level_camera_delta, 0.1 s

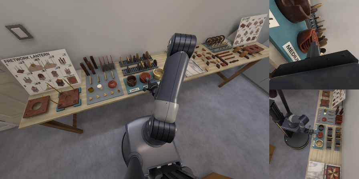R 108 611 499, -31 26 92, -8 -97 24, 0. Base. Head -12 57. Camera 1486, 0 84 54, 100 0 0

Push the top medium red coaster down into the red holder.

R502499491500500500514 B500500500
